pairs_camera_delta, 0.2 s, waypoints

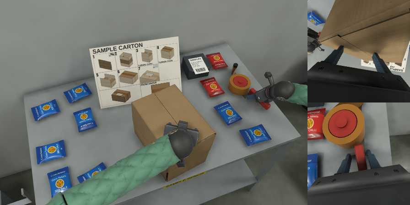R 509 -38 1405, -32 7 95, 86 -39 32, 46. L 106 96 1010, 16 -13 98, -97 -21 13, 88. Base. Camera 1110, 2 -60 -80

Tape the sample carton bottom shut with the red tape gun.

R: position x=+0 y=+0 z=+0 rotation rx=+0.2 ry=-0.6 rz=-0.4 grip=-46 | L: position x=-1 y=+3 z=+4 rotation rx=+0.0 ry=+0.3 rz=-0.3 grip=+1 | base forward=+0 left=+0 turn_left=+0.0
